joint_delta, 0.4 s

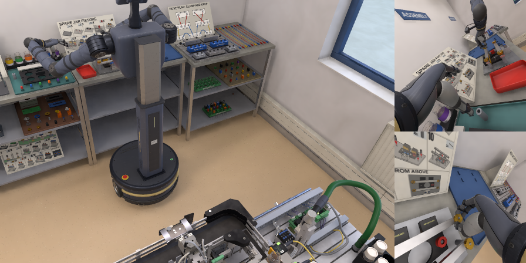R joints 93 14 -115 98 -115 94 -40, 523 -78 85, 1 0 -100, 62 -79 1, 16, tips 14 32 123, 24 64 125, 5 63 124, -10 43 55, -22 42 50. L joints 38 39 -5 63 101 -92 -77, 581 330 143, 15 -48 -86, -25 83 -50, 96, tips 15 12 123, 21 -106 124, 4 -106 125, -13 -107 122, -28 -104 102. Torso joints 734. Base. Camera -1596 701 1247, 61 -45 -65, -53 -84 8

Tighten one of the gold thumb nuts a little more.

R487484517458542539556484t511533484i496480492m500487494r500499500l501500501 L501499499498500500499500 B500500500
